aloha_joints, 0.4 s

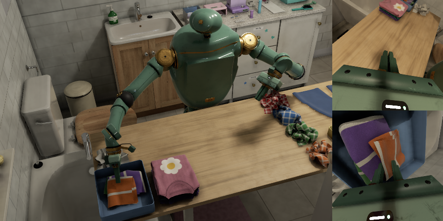R joints 61 58 -27 56 85 -79 -77, 625 -614 66, 52 -7 -85, 85 -10 52, 22. L joints 60 47 -28 126 116 -94 23, 475 129 227, 29 -71 -65, -93 -38 0, 3. Torso joints 239. Base. Camera 1690 -587 1243, -77 16 -62, 26 96 -7
[1.055, 0.828, -0.482, 2.204, 2.020, -1.641, 0.398, 0.03, 1.062, 1.005, -0.473, 0.980, 1.487, -1.387, -1.337, 0.20, 0.239, 0.000, 0.000, 0.000]

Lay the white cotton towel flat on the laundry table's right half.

[1.055, 0.828, -0.482, 2.204, 2.020, -1.641, 0.398, 0.06, 1.021, 1.056, -0.460, 1.064, 1.523, -1.411, -1.287, 0.20, 0.239, 0.000, 0.000, 0.000]
